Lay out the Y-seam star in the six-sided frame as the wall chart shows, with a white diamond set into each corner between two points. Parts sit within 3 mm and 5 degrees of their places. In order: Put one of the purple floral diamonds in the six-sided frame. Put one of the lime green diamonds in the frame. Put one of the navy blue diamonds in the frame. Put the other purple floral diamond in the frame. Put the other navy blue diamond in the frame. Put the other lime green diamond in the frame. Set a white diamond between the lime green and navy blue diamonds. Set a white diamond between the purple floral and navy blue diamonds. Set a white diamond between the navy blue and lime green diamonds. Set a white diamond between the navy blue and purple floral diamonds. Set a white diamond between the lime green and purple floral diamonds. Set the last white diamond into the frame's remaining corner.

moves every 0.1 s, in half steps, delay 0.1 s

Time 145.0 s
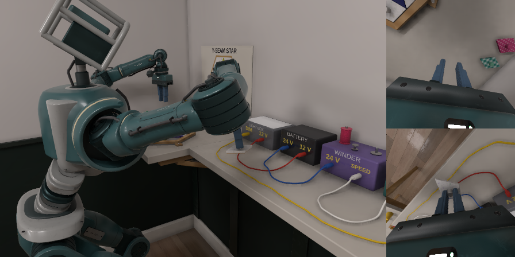C517 R531579448517598499507499600013e511532375 L461578598502600499431502572026e390546591

R441500576
R441500576
R441500576
R441502576e507466585
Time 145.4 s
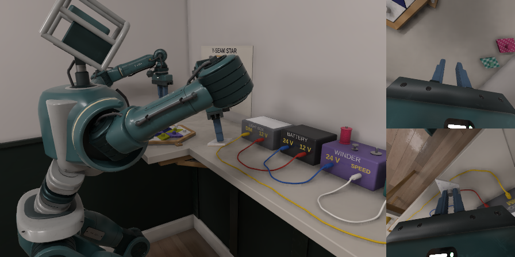C517 R518579464518598500506499600013e514523391 L461578598502600499431502572026e390546591

R441502576e499466588
R441502576e496472589
R441504576500498500500e492478591
R443504575e488482590
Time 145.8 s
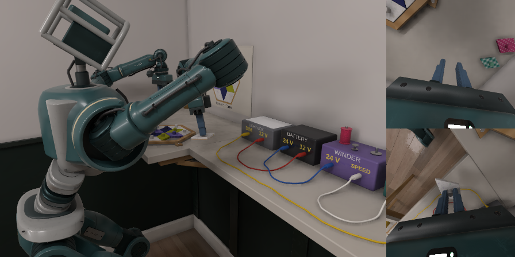C517 R505579480518598500507499600013e515516410 L460578598502600499431502572026e390546591

R443506575e483486590
R443508575e480492589
R441510576e476496588
R441512576e470500589
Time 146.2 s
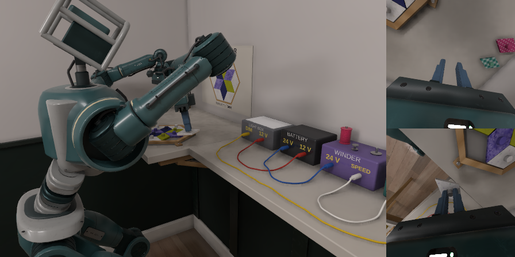C517 R493580496518598500506499600013e511513430 L460578598502600499431502572026e390546591

R444516573e468504583
R453526561503498501500e473510568
R464534546
R480532527
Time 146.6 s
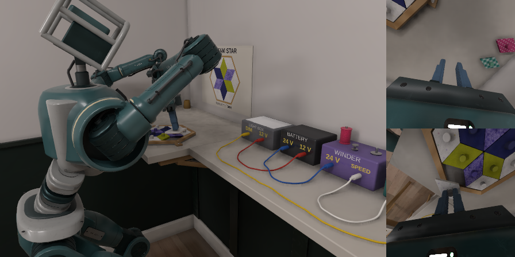C517 R481584511518598500505499600013e504514447 L460578598502600499431502572026e390546591

R493524509500500500500
R498516501
R500508500
R502504499
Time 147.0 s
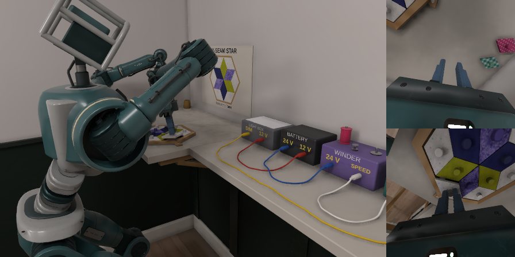C517 R478589514518598500505499600013e502517452 L461578598502600499431502572026e390546591

hold
hold
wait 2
R500502500
R501504502
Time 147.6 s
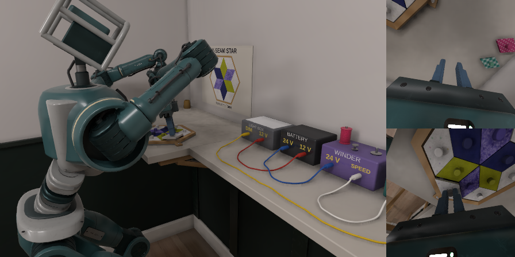C517 R478590514518598500505499600013e503517452 L461578598502600499431502572026e390546591

R500510500
R500512500
R500510500
R500506500
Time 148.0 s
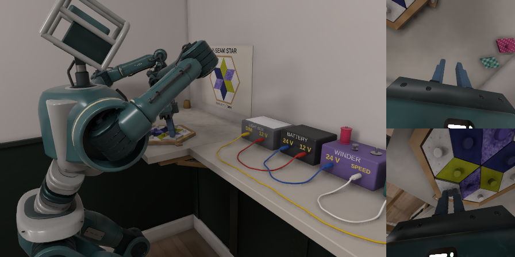C517 R478592514518598500505499600013e503518453 L461578598502600499431502572026e390546591

R500504500
hold
hold
hold
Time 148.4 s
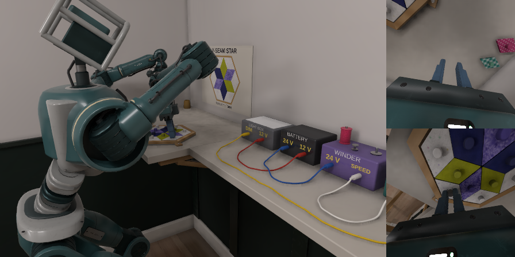C517 R478593514518598500505499600013e503518453 L460578598502600499431502572026e390546591

hold
R500500500500500500515
R500500500500500500513
hold
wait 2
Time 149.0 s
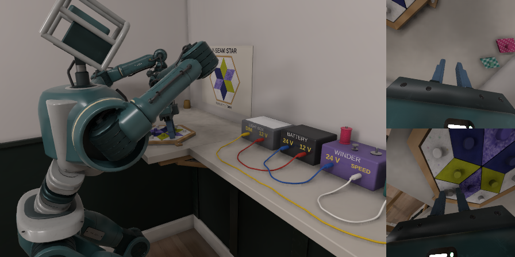C517 R478593514518598500505499600026e503518453 L460578598502600499431502572026e390546591

hold
R500490500
R500476500
R501454497
R505440492500498500500
R512430474501494502500
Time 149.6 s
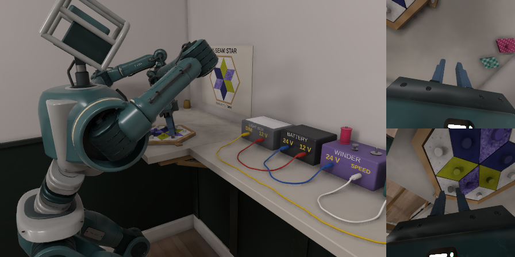C517 R478588514518598500505499600026e503516451 L461578598502600499431502572026e390546591

R517428455500488506540
R523438438499484509540e526484422
R530454427497482510540e529492414
R531462419497480510532
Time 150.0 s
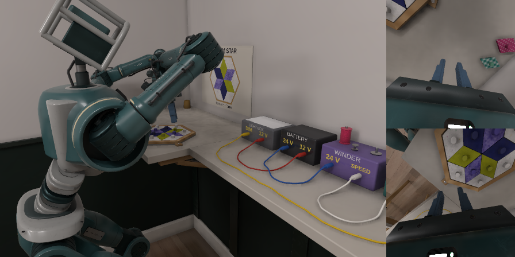C517 R482573505514599502497498600038e506512439 L461578598502600499431502572026e390546591

R532466417497480510500
R532470417497480510500
R531472419497480510500
R529474425497480510500e512520418
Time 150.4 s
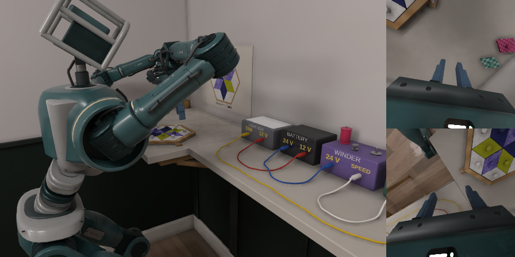C517 R489566488507600502482499598070e513514419 L461578598502600499431502572026e390546591

R524478435497484508500e505516430
R516484453498488505500
R511490472
R506496487499496503500
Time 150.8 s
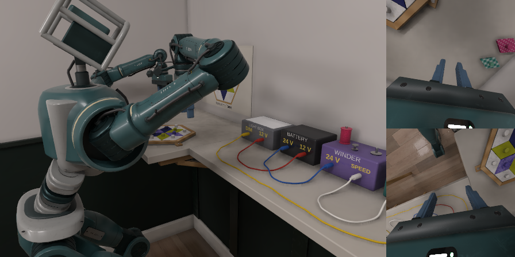C517 R495561475501600502471498596070e515518404 L460578598502600499431502572026e390546591

R502498495
hold
hold
hold
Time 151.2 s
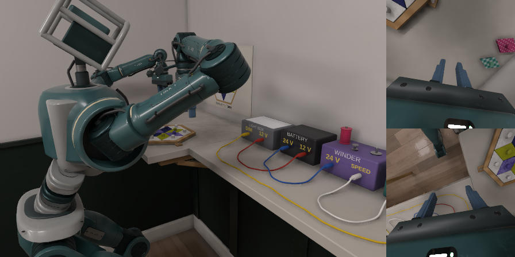C517 R495560473500600501469499595070e515519403 L460578598502600499431502572026e390546591

hold
hold
hold
hold
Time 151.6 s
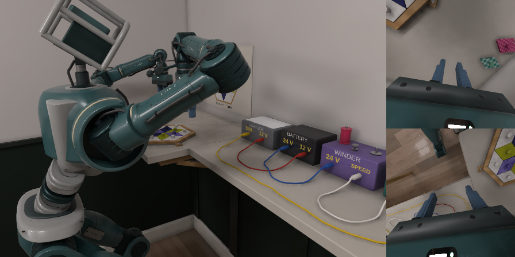C517 R495560473500600501469499595070e515519403 L461578598502600499431502572026e390546591

hold
hold
hold
hold
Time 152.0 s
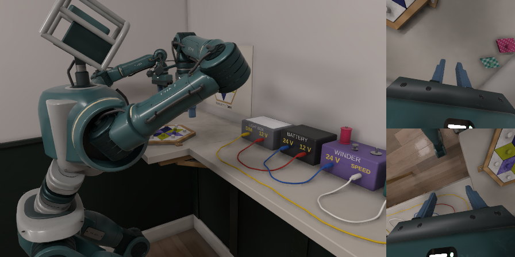C517 R495560473500600501469499595070e515519403 L461578598502600499431502572026e390546591

done
